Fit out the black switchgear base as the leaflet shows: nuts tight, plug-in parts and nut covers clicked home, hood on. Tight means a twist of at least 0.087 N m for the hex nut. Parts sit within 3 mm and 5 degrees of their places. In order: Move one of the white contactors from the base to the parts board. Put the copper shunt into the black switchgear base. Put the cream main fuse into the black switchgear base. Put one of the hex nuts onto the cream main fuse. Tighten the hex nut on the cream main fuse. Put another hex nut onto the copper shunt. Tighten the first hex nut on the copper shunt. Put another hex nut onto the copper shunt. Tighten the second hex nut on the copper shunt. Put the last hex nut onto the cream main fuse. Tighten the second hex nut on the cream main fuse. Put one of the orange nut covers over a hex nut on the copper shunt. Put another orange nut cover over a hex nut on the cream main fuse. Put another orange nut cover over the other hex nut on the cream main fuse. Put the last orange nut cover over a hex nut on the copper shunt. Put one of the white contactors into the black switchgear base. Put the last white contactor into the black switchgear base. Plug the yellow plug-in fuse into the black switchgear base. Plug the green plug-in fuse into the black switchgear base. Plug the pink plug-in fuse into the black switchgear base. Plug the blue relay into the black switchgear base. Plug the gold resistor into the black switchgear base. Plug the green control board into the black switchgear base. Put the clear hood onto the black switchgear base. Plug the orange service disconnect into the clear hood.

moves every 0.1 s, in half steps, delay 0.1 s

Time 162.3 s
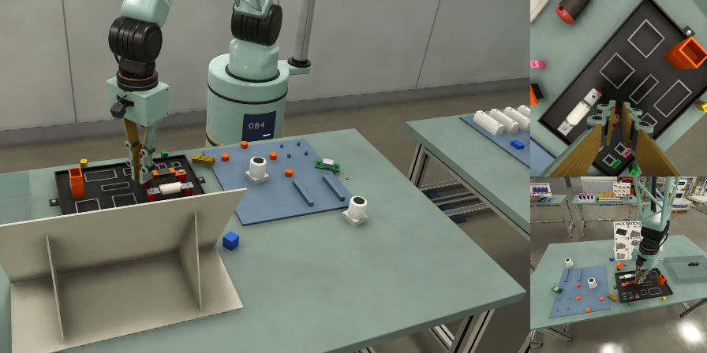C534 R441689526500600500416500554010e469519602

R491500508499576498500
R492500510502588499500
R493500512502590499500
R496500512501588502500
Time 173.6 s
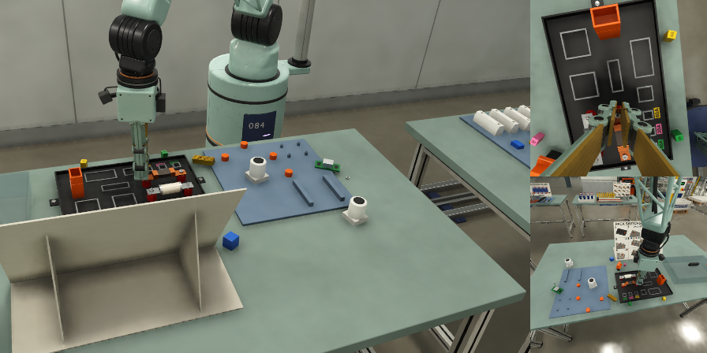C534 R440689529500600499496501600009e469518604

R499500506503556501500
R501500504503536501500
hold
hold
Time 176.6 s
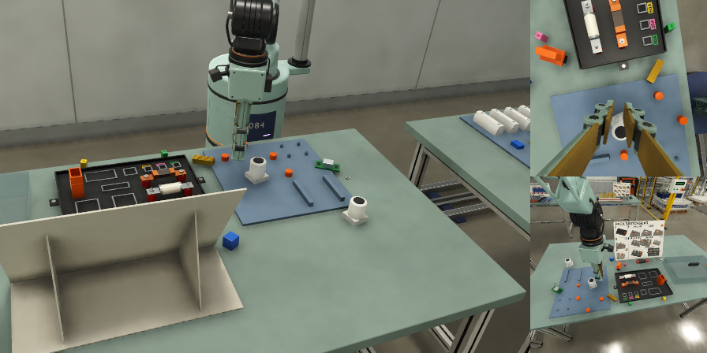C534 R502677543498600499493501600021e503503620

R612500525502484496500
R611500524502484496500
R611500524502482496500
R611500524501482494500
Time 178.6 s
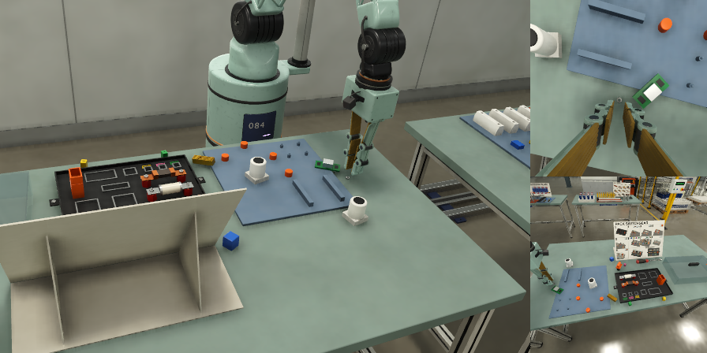C534 R579692560500600500452500588021e548509618

R500528500
R500534500
R500524500
R500512500
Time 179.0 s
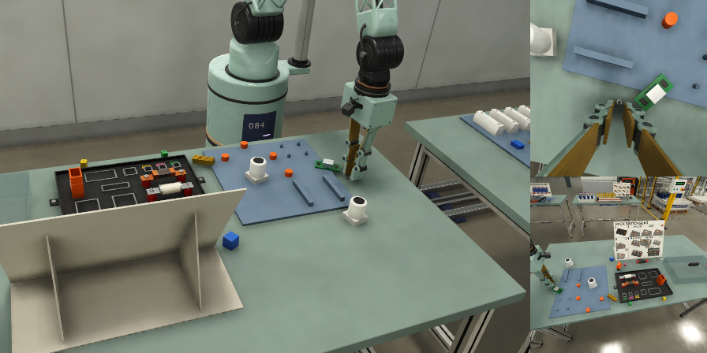C534 R579697560500600500452500588021e550512615

R500506500
hold
R500504500500500500490
R500504500500500500490
R500504500500500500490
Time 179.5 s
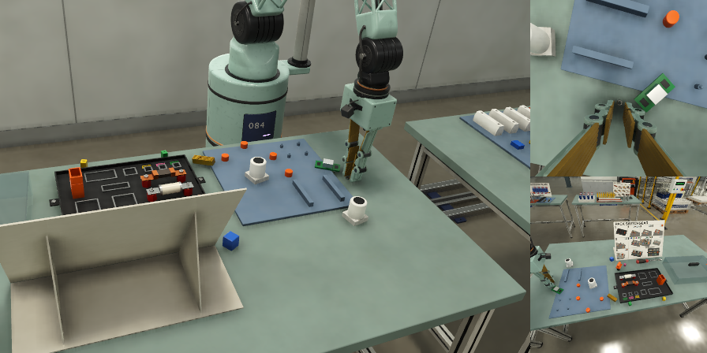C534 R579697560500600500452500588020e550512615

R501502502500500500488
hold
hold
R500502500
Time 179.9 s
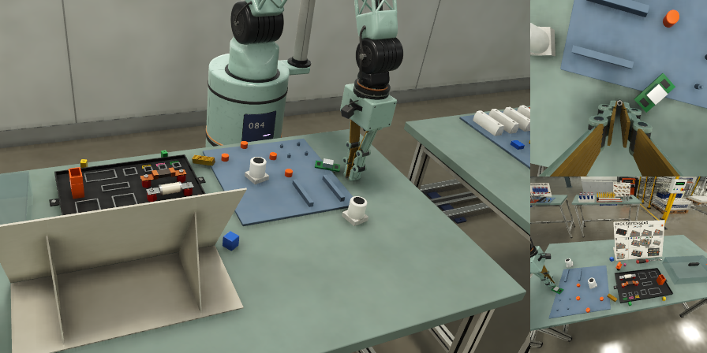C534 R579698560500600500452500588009e550512614

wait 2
R500468500
R496434498
R475410495500494500500
R451418485500488500500
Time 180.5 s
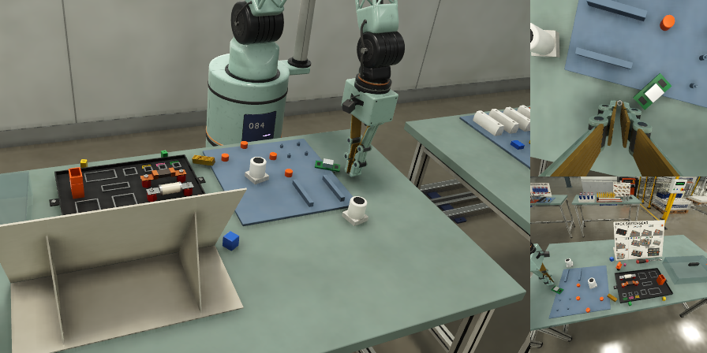C534 R579691560500600499452501588009e548509619

R420444475503480501500
R398472468503476501500
R386496464501472502500
R383496466499472503500
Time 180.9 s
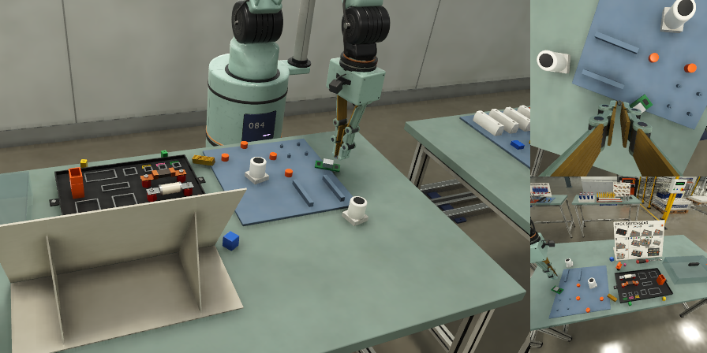C534 R564679556502600500441501581009e536503624

R384496465498472504500
R384496465499472506500
R385498467499472506500
R383498466499472506500
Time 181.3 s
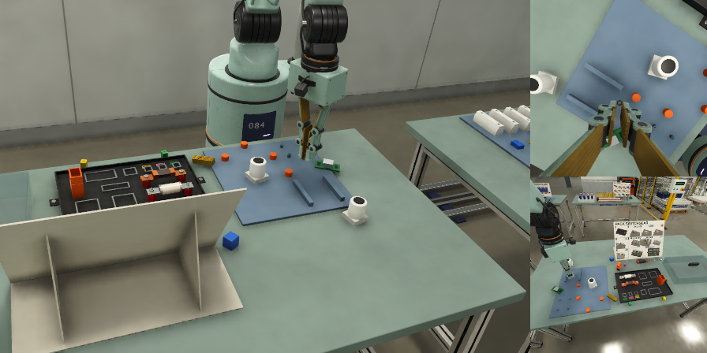C534 R541679549503600501426502568009e523503621

R384496468497472507500
R385496467497472507500
R385496467499472506500
R384498465499472506500
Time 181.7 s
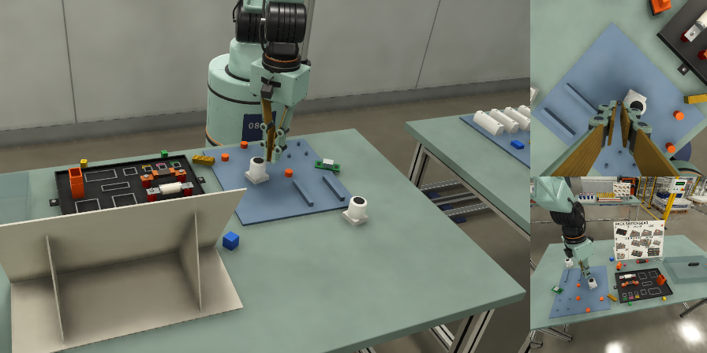C534 R518678542502600500414502551009e511503618

R384498465498472504500
R384498465498474504500
R383498466499474506500
R385500467499472506500
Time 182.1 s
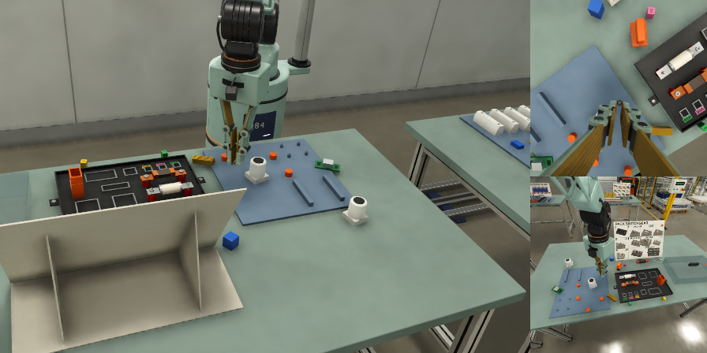C534 R495677535502600500406502534009e499506614

R394514468499472506500
R406530472499476506500
R439542481498486504500
R471542493
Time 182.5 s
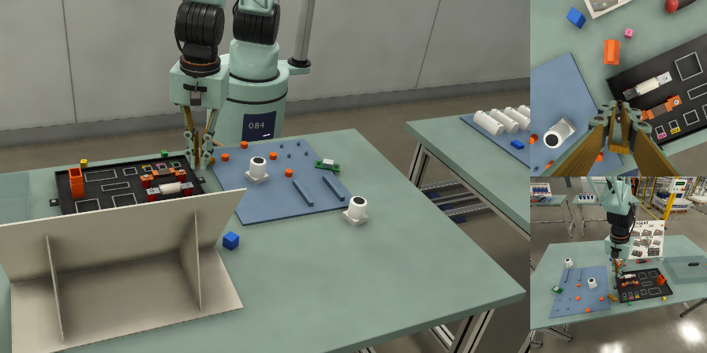C534 R473680529502600501401502515009e488510609

R493528497
hold
hold
hold
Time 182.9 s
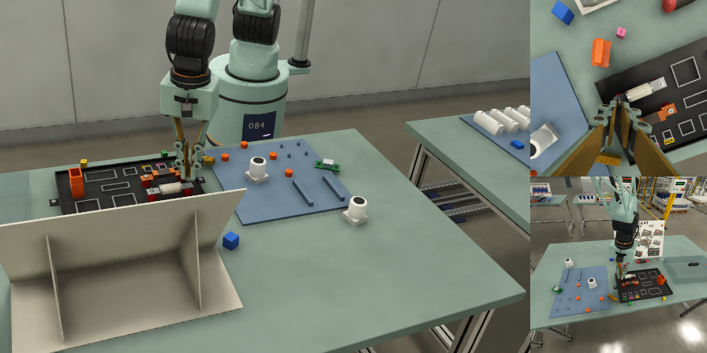C534 R470685528501600500401501513009e486513605

R500510500
R500516500
R499518498
R500512500
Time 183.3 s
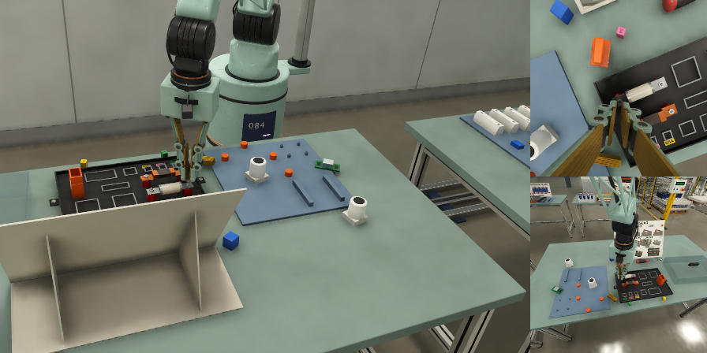C534 R470687528500600500401500513009e486514604

hold
R500504500
R500502500
hold
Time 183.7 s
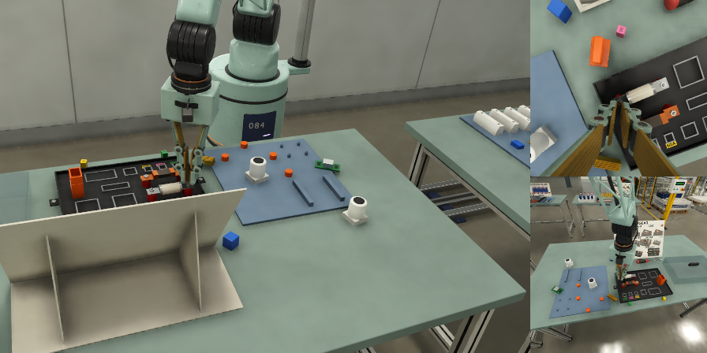C534 R470689528500600499401500513009e486514603

R500502500501506502500
R503502498501532502500
R508502497500564500500
R509502496499580498500
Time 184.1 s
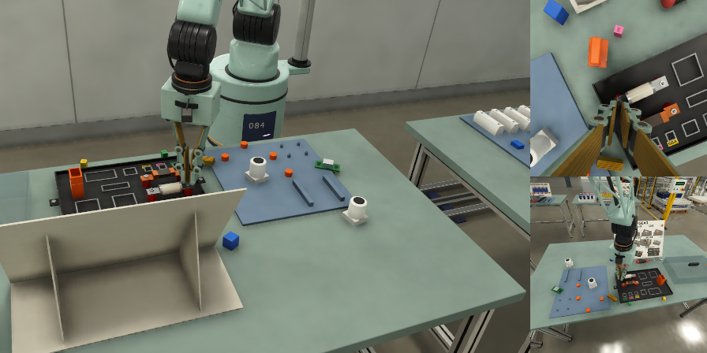C534 R470689528499600500402499522009e486515603

R508502494499584498500
R507502493501584497500
R504502492501582497500
R504502492499582498500
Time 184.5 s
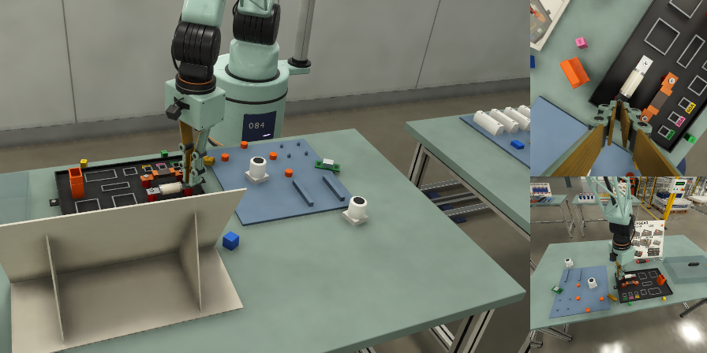C534 R472689527499600501431499572009e488515602

R502502492497584499500
R500502490497586499500
R499502491499586498500
R498502489499586498500
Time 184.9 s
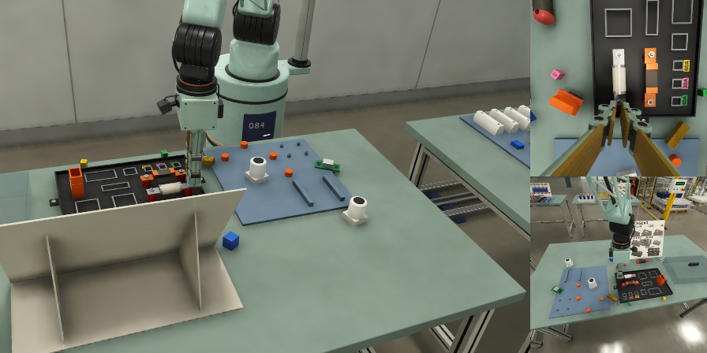C534 R473689525500600500484500599009e488516601

R496502491498586501500
R494502492498586501500
R494502492498576501514
R495502496498544501504
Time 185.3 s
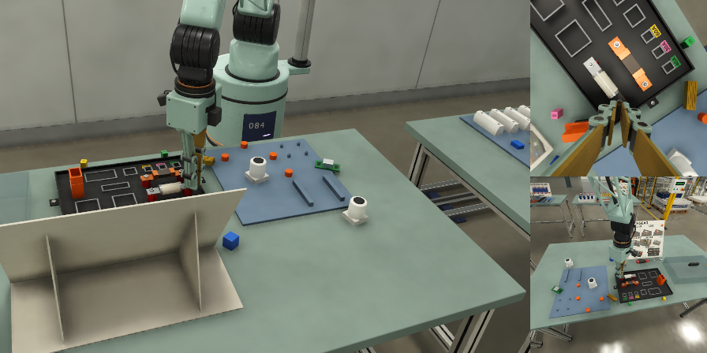C534 R472689523500600501544499590009e487517600

R497502499498516501500
hold
R500498500500490500500
R502500503500458500500
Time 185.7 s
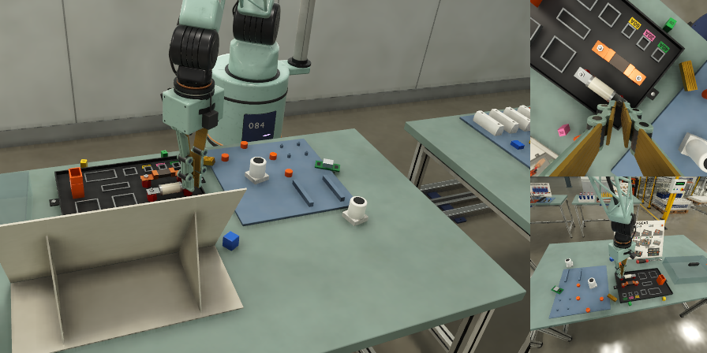C534 R472689522500600500561500579013e487517600

R503500505500430500500
R504500509500416500500
R502500511500414500500
R501500512500414500500
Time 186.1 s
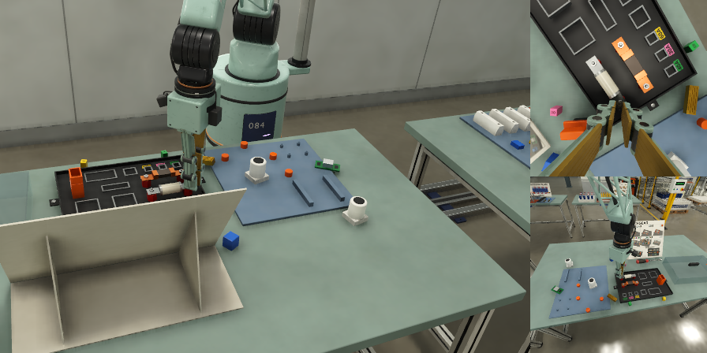C534 R472689523500600500524500597013e487516600

R498502511500416500500
R498502511500416500500
R497502509500416500500
R496500508500416500500
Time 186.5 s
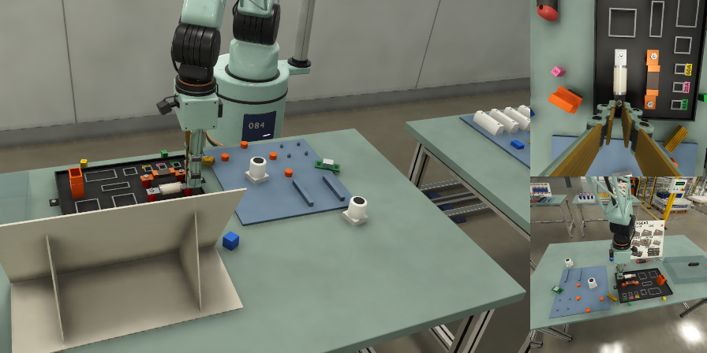C534 R472689526500600500464500593013e487515602

R493500507502416499500
R493500507502416499500
R492502506500416500500
R492502506500416500487
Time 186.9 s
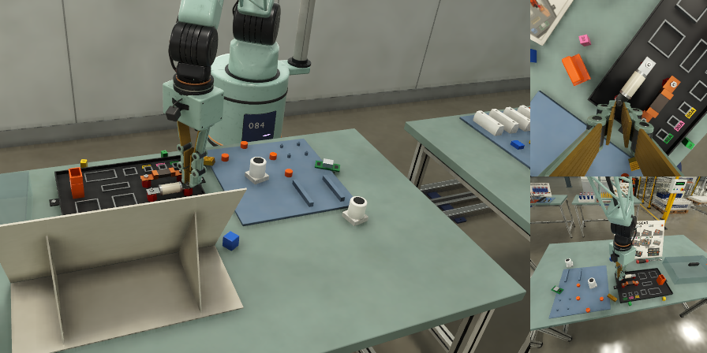C534 R471689527501600500417500556013e486515602

R492500503500436500500
R496500501500466500500
R502500499501512502500
R506500498501556502500
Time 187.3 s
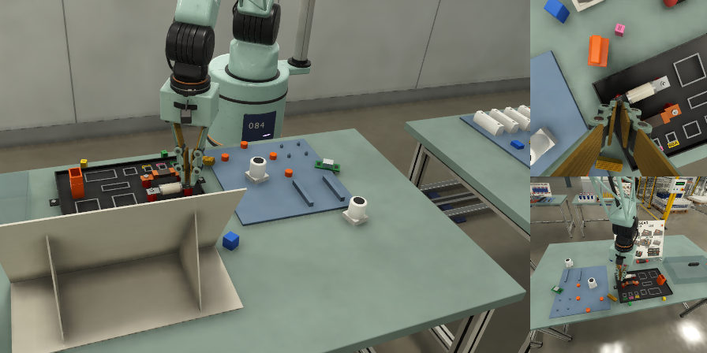C534 R470689528501600500401501514009e485515603

R509500496501580502500
R508500494498586501500
R507500493499586498500
R505500494498584497500
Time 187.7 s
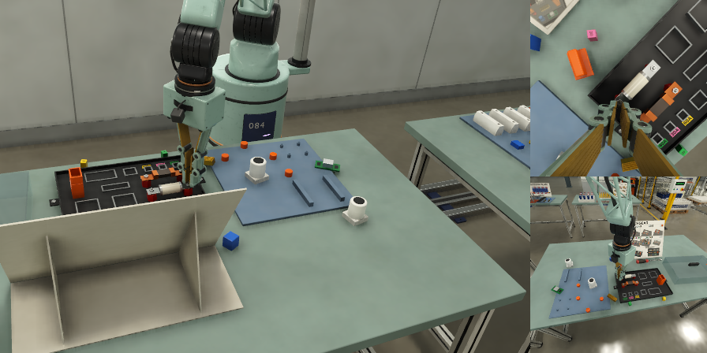C534 R471689527499600501419498558009e487515602

R504500492499584498500
R503500491498586501500
R500500490498586501500
R499498491497584499500
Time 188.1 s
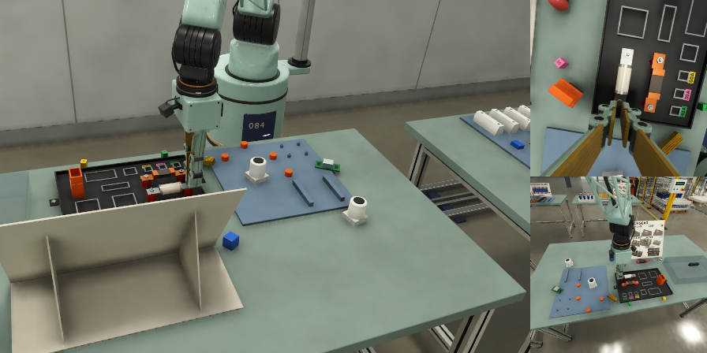C534 R473689525499600501467499594009e488516601

R499498491497584499500
R496498491497584499500
R494498492498586501500
R493498493500576500515
